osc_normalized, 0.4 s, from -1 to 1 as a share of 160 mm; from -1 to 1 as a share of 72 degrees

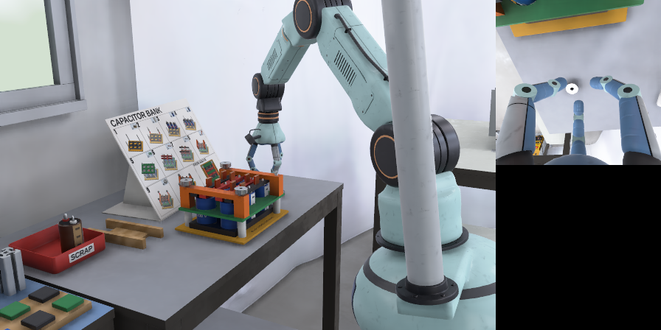R 443 -329 79, 0 1 -100, 79 -61 -1, 42, tips 0 -29 146, 25 14 146, -25 15 146. Base. Camera -218 948 493, 48 -84 -26, -87 -49 -2

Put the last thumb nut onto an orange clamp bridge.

[-0.108, -0.180, -0.187, -0.005, -0.003, 0.231, 0.41, 0.000, 0.000, 0.000, 0.000, 0.000, 0.000, 0.000, 0.000, 0.000, 0.000, 0.000, 0.000]
